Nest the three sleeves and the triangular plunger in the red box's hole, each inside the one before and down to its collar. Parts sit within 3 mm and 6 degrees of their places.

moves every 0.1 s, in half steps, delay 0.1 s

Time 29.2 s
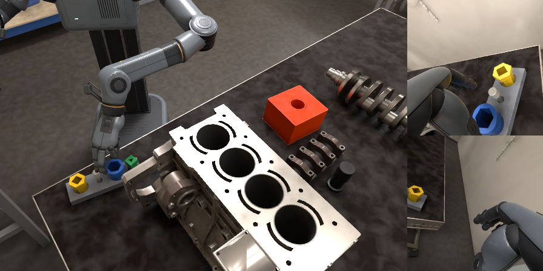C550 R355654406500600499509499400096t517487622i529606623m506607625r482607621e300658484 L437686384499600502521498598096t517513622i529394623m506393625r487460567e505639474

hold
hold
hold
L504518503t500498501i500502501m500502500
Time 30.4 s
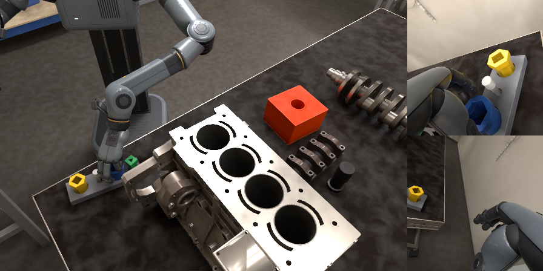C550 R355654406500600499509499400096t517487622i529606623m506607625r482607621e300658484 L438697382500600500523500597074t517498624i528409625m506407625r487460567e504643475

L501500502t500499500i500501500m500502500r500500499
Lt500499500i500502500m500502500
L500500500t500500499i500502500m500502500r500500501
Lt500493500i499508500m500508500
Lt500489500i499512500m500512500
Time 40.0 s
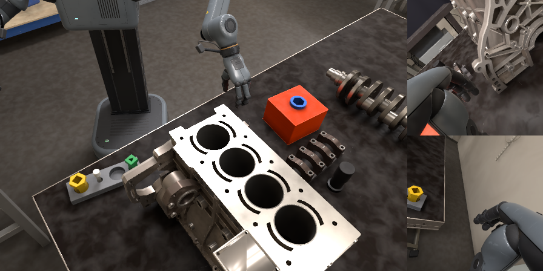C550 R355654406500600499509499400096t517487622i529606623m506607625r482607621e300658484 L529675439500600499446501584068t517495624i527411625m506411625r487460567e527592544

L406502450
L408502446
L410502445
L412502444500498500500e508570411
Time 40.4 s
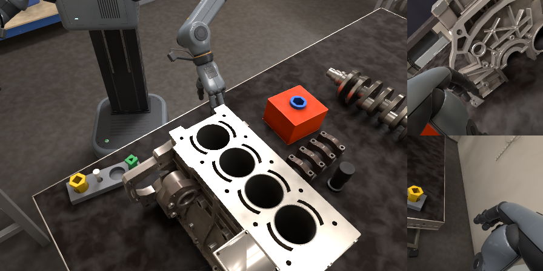C550 R355654406500600499509499400096t517487622i529606623m506607625r482607621e300658484 L508675428500600499445501584068t517495624i527411625m506411625r487460567e533605530

L411502442e495566404
L412502441e479560400
L412502441500498500500
L412502441
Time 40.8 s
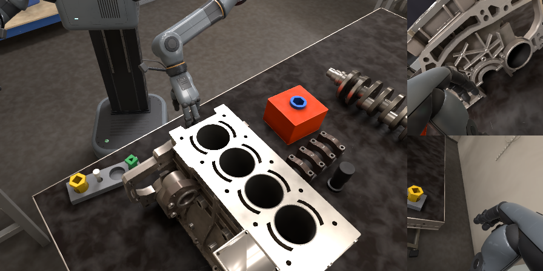C550 R355654406500600499509499400096t517487622i529606623m506607625r482607621e300658484 L489676416500600499444500583068t517495624i527411625m506411625r487460567e532620509

L415506442
L415506442
L415504442500498500500
L412504441e429516422
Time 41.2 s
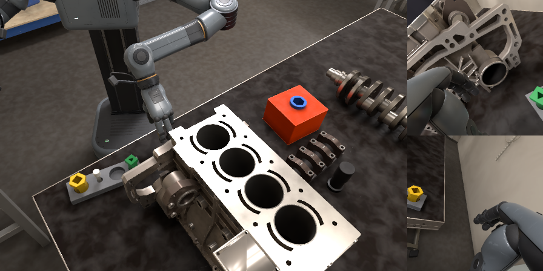C550 R355654406500600499509499400096t517487622i529606623m506607625r482607621e300657484 L470677402499600500444500583068t517495624i527411625m506411625r487460567e521630488

L413506443e423512428
L412508444e418514436
L411508447497498499500e416506444
L412510448
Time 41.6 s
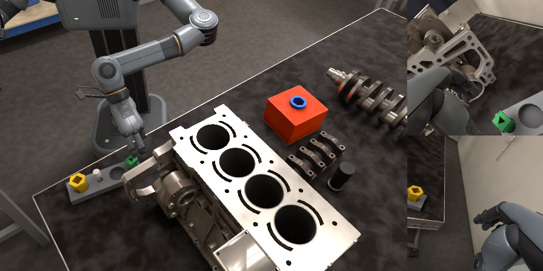C550 R355654406500600499509499400096t517487622i529606623m506607625r482607621e300658484 L450678389499600501443499582068t517495624i527411625m506411625r487460567e503634472

L412512448
L408516450
L410518454500498500500
L418524459
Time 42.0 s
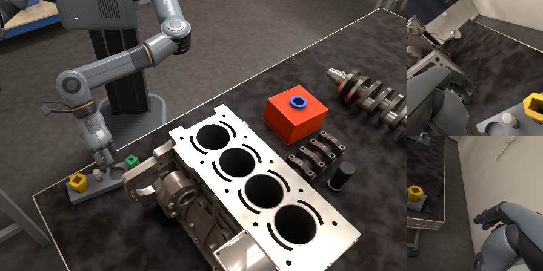C550 R355654406500600499509499400096t517487622i529606623m506607625r482607621e300657484 L430681378500600500442500581068t517495624i527411625m506411625r487460567e482635461

L427528467
L448530476
L470530487
L489520492
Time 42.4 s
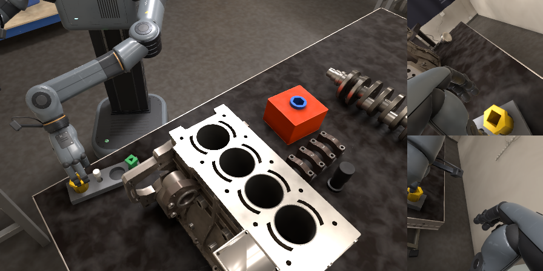C550 R355654406500600499509499400096t517487622i529606623m506607625r482607621e300657484 L414687370500600501441499581068t517495624i527411625m506411625r487460567e460636459

hold
hold
hold
L502516503498498501500t500496500i500503500m500505500e504502500
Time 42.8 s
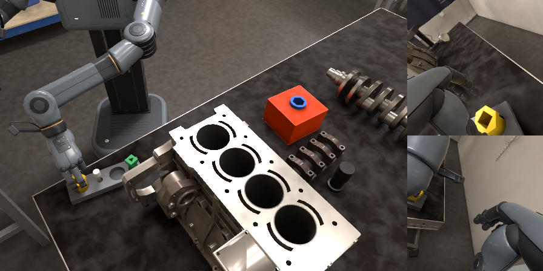C550 R355654406500600499509499400096t517487622i529606623m506607625r482607621e300657484 L412689369500600500441500581068t517495624i527411625m506411625r487460567e457637459

L505532504498496501500e503508501
L504532503t500496500m500505500
L501526502t500496500i500503500
L500518500i500503500
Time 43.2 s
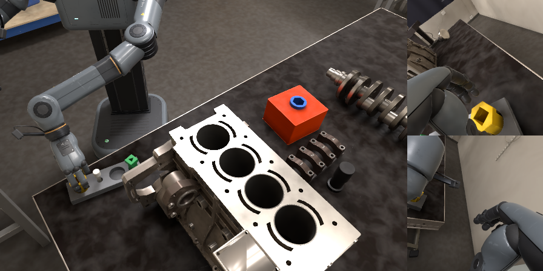C550 R355654406500600499509499400096t517487622i529606623m506607625r482607621e300658484 L413694370499600500439500580061t517492624i527413625m506416625r487460567e457639460

L500512500i500503500
Li500499500m500502500
Lt500492499i500502499m500505499r500500498
Lt500499500i500499500m500501500r500499500
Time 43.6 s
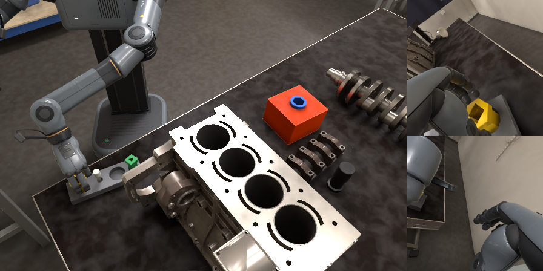C550 R355654406500600499509499400096t517487622i529606623m506607625r482607621e300658484 L413697370499600500439500580056t517489624i527416625m506417625r487460567e457640460

Lt500501500i500502500m500499500r500500501
Lt500499500i500503500m500502500r500500501
Lt500492500i499509500m500509500
Lt500489500i499511500m500512500
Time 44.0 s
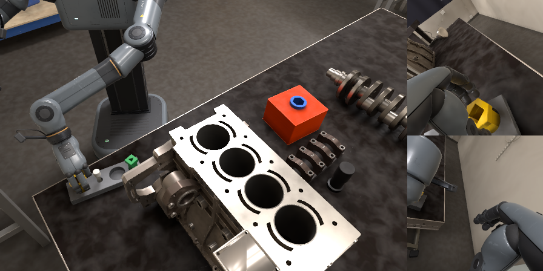C550 R355654406500600499509499400096t517487622i529606623m506607625r482607621e300658484 L413697370499600500439500580053t517487624i527417625m506419625r487460567e457640460

Lt500489500i499512500m500512500
Lt500501500i499509500m500501500
Lt501490498i500503499m500504498r500500499
Lt502479495i500506498m500508496r500500497
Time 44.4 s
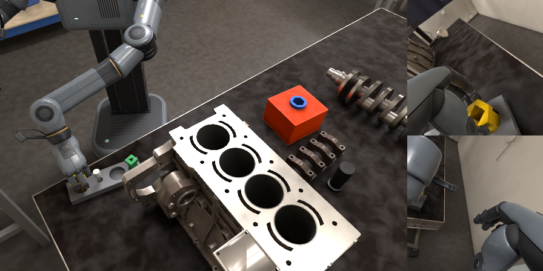C550 R355654406500600499509499400096t517487622i529606623m506607625r482607621e300657484 L413697370499600500439500580040t517484624i526427625m506427626r487460567e457640460

Lt503470492i499509497m500511496
L500496500t502473493m500512496r500500497
L500478500t502473493i499514497m500514496r500500497
L501456502r500500497
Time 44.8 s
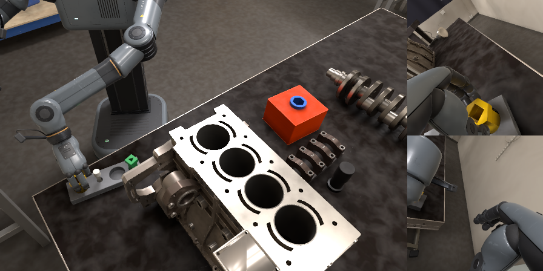C550 R355654406500600499509499400096t517487622i529606623m506607625r482607621e300658484 L413697370499600500439500580038t517480623i526425625m506426624r487460564e457640460

L504432503500502500500r500500497
L509414504500504500500
L525404509500506500500r500499497e551458492
L541406516502508499500e564458496
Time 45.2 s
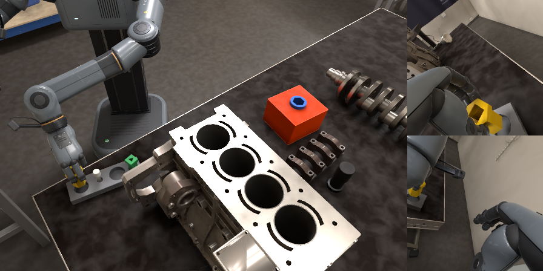C550 R355654406500600499509499400096t517487622i529606623m506607625r482607621e300658484 L414683370499600499441500581038t516481623i526426625m506426625r487460560e461635459

L560418526502510499500e583468504
L577434535500510500500r500499498e600476515
L588454543503508501500
L593468549503508501500
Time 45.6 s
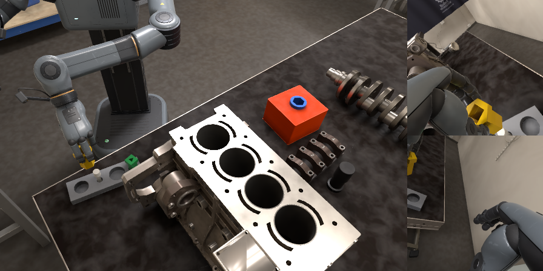C550 R355654406500600499509499400096t517487622i529606623m506607625r482607621e300658484 L426665376500600499447501585038t516481623i526426625m506426625r487459558e480627460

L595484552502510499500
L596492554502510499500
L596498557503510501500e597494567
L595500559503508501500
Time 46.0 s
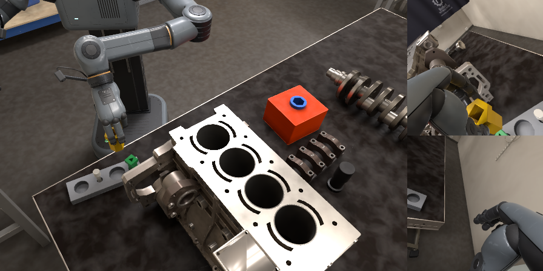C550 R355654406500600499509499400096t517487622i529606623m506607625r482607621e300658484 L447660387500600499453501588038t516481623i526426625m506426625r487458556e503627470

L594502562503508501500
L592502563503510501500
L592500563502510499500
L592500563502508499500
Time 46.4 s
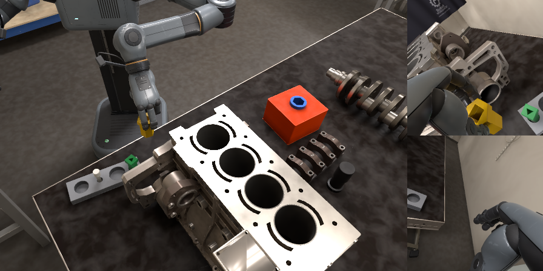C550 R355654406500600499509499400096t517487622i529606623m506607625r482607621e300658484 L467660401500600499459501591038t516481623i526426625m506426625r487458556e522625488

L591500564503508501500e547450609
L592500563501510502500e534432618
L592498563500510500500
L592498563502508499500
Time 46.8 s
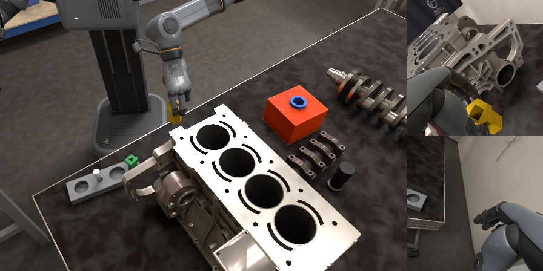C550 R355654406500600499509499400096t517487622i529606623m506607625r482607621e300658484 L487660415500600499466501594038t516481623i526426625m506426625r487458556e533614513

L593498560502508499500
L594500558501510502500
L596500557501510502500
L596498554502508499500
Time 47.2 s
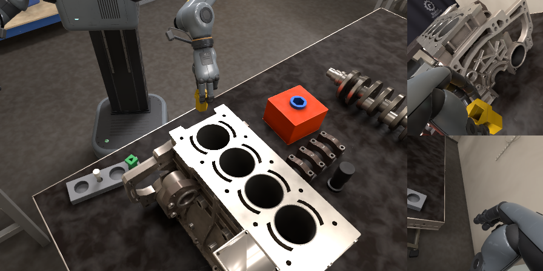C550 R355654406500600499509499400096t517487622i529606623m506607625r482607621e300658484 L508660428500600500473500596038t516481623i526426625m506426625r487458556e530597537

L599498550502508499500
L600500548500508500500
L601500542500508500500
L603500537502510499500
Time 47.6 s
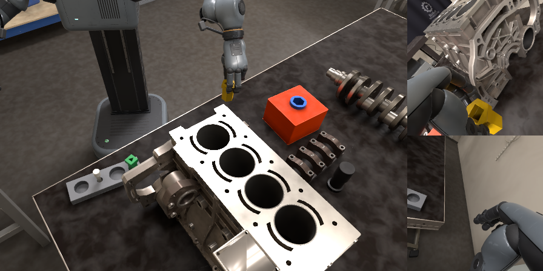C550 R355654406500600499509499400096t517487622i529606623m506607625r482607621e300658484 L529660440500600499480501598038t516481623i526426625m506426625r487458556e522586550

L605500529502510499500
L607502523502510499500
L607504516502510499500
L608504509502510499500t504473493r500499500
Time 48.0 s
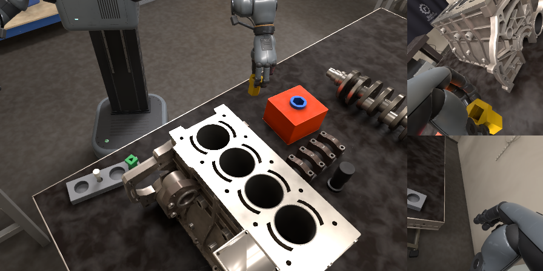C550 R355654406500600499509499400096t517487622i529606623m506607625r482607621e300658484 L553660446500600499487501599038t516481623i526426625m506426625r487458556e523588551

L608504502502510499500
L606506494502508499500
L598510487502508499500
L584512486501506497500
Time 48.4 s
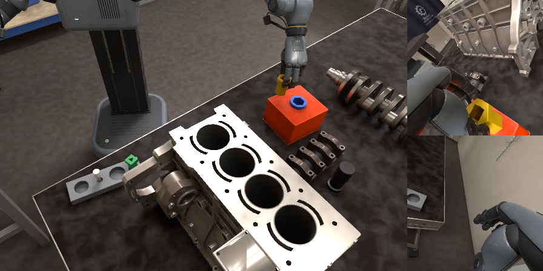C550 R355654406500600499509499400096t517487622i529606623m506607625r482607621e300658484 L577661447499600500494500600038t517481623i526426625m506426625r486457556e529596542

L559516490501504497500
L536518494
L514512497
L504502500
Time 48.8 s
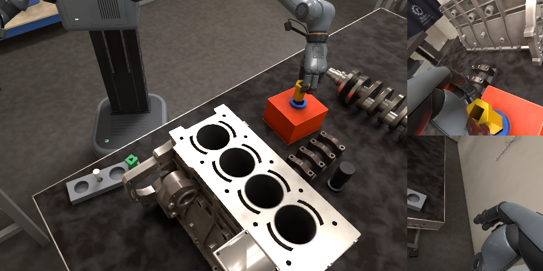C550 R355654406500600499509499400096t517487622i529606623m506607625r482607621e300658484 L591665444500600500498500600038t517481623i526426625m506426625r486457556e532604530

hold
hold
hold
L500504500496502500500
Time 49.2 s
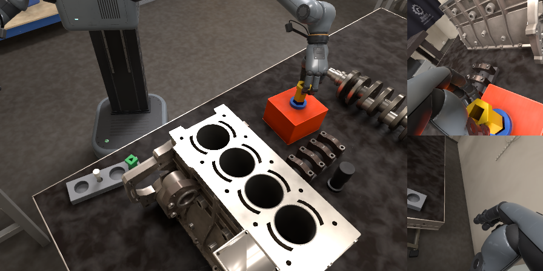C550 R355654406500600499509499400096t517487622i529606623m506607625r482607621e300658484 L591665444500600500498500600038t517481623i526426625m506426625r486457556e533604530

L501506502493504499500
L501508502
L499508503
L498508501
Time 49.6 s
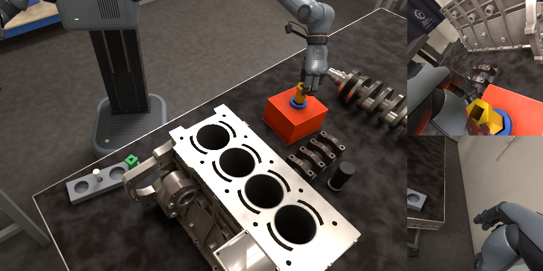C550 R355654406500600499509499400096t517487622i529606623m506607625r482607621e300658484 L591667444501600497500503600038t517481623i526426625m506426625r486457556e533604530

L500508500
L500508500
L500508500
hold
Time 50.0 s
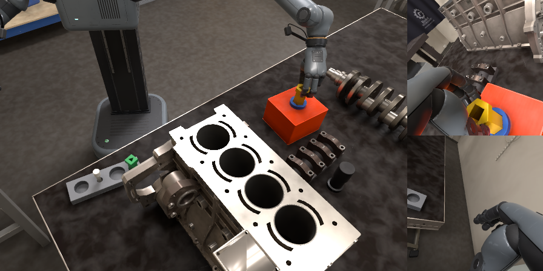C550 R355654406500600499509499400096t517487622i529606623m506607625r482607621e300658484 L591668444501600497499503600038t517481623i526426625m506426625r486457556e533604530

hold
hold
L498514501t502473493i499513497
L498530501
